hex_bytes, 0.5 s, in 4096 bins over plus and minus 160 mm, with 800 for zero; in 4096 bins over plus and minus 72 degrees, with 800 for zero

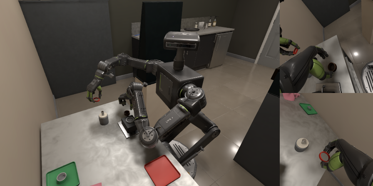R -300 574 854, 0 100 0, -68 1 -74, 35, tips 15 22 124, 24 71 125, 6 72 125, -10 41 64, -21 40 58. L -91 633 851, 0 100 1, 71 0 -70, 56, tips 15 -11 124, 24 -82 126, 6 -82 125, -10 -40 66, -21 -39 60. Base. Camera 1523, 0 53 85, 100 1 0

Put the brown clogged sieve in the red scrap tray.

81B80A804800800800A8D8008008008008008008008008008008008008008008007E881080E8008008006A0800800800800800800800800800800800800800800800800800800
